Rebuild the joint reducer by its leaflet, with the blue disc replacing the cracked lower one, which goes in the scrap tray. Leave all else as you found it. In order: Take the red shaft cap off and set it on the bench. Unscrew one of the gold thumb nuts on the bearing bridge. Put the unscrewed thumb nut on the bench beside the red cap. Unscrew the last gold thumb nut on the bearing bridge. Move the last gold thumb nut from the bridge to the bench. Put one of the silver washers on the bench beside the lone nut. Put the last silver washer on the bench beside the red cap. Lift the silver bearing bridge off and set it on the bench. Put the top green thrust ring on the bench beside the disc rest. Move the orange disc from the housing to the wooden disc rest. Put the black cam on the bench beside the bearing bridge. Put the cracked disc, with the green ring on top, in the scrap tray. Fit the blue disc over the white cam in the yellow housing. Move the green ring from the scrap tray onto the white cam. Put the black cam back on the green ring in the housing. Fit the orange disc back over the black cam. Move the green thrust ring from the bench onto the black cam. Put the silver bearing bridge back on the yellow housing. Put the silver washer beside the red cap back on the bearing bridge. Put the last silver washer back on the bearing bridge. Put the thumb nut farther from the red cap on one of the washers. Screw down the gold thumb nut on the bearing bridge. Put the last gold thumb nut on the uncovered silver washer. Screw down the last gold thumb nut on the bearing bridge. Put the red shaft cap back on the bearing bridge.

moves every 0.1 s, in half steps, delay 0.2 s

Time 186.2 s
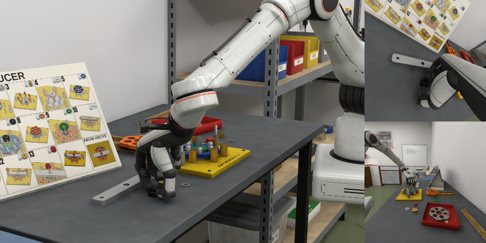C514 R485628583500600500447500585019t524538654i524595656m509561604r486557592l470556583e578517616

hold
R502500502
hold
R502500502
hold
Ri500501500
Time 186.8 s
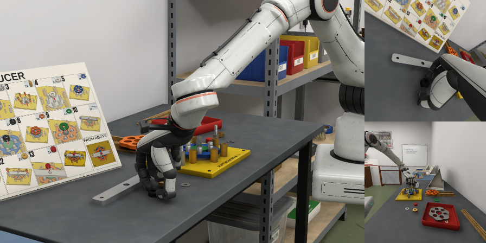C514 R485628583500600500447500585021t524537655i524596656m509562605r486557594l470556585e578517616

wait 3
R502500502
R502502502i499501501
hold
hold
Rt500505500i500496501
hold
R502502500i500496500
Rt500498500i500499500
Rt500501499i500497499m500500498r500500499l501500499
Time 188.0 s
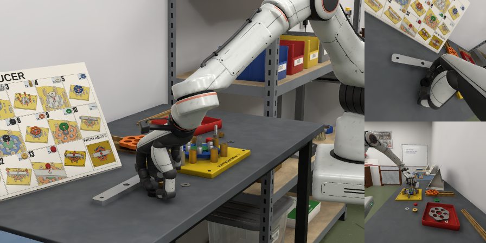C514 R485628583500600500447500585016t524540655i524594656m509562606r486557594l470556585e578517616

Rt501504498i501495498m500499495r500500496l501500496
Rt501506498i501494498
Rm500500495r500500496l501501496
Rt501506498i501494499m500500495r500500496l501501496
Rm500500496r500501496
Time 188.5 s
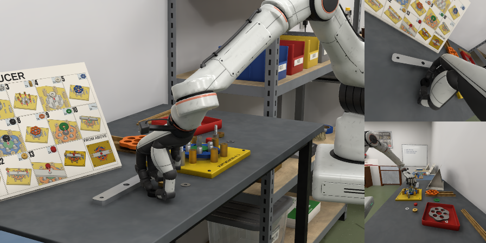C514 R485628583500600500447500585014t524541654i525592655m509561601r486557590l470556581e578517616

Rm500500496r500501496l500501497
Rt500507498i501493498m500500496r500501496l500501497
Rm500500496r500501496l500501497
R502488504m500501496r499501496l500501497
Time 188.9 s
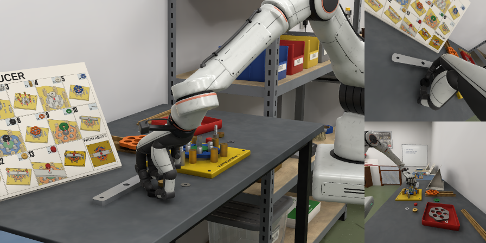C514 R485628583500600500447500585014t525541654i525591655m509561595r486557585l470557577e578517616

R504468506
R509452519m500502498r499502498l500501498
R519450543
R529452566500502500500
